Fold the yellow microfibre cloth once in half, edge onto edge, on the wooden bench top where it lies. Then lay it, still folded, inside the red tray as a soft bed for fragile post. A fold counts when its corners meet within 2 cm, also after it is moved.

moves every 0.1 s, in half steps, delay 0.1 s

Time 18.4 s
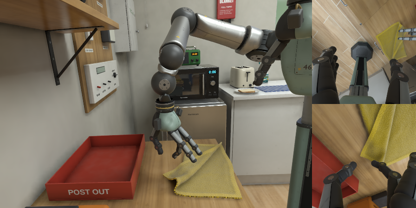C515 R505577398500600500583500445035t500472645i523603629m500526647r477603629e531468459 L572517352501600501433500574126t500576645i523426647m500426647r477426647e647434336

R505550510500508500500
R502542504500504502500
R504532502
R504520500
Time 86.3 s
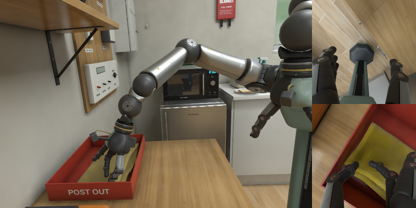C515 R457588388465591477446500584023t500479645i523601631m500520647r477602629e533497456 L572550352501600501433500574126t500576645i523426647m500426647r477426647e647467336

R502504500
R502512498
R500514498500502500500
R500514498
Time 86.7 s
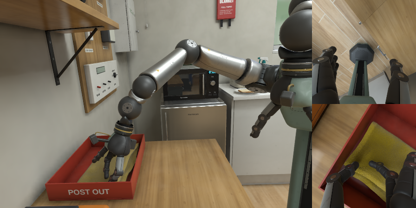C515 R456590387465591477446500584023t500479645i523601631m500520647r477602629e533498455 L572550352501600501433500574126t500576645i523426647m500426647r477426647e647467336

R502508500
hold
hold
hold
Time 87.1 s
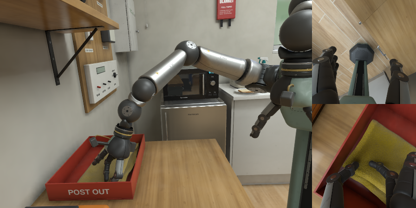C515 R456592387465591477447500585023t500479645i523601631m500520647r477602629e533499454 L572550352501600501433500574126t500576645i523426647m500426647r477426647e647467336

hold
R504500500
R504502500
R502502500
R502502500m500501500
R504502500
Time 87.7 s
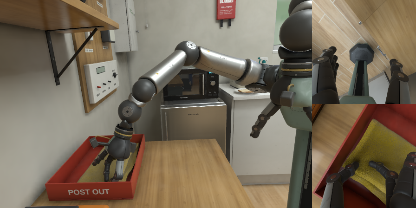C515 R456592387465591477447500585023t500479645i523601631m500519647r477602629e533499454 L572550352501600501433500574126t500576645i523426647m500426647r477426647e647467336

R504502500
hold
R502502502
Rt500499501
R502504502
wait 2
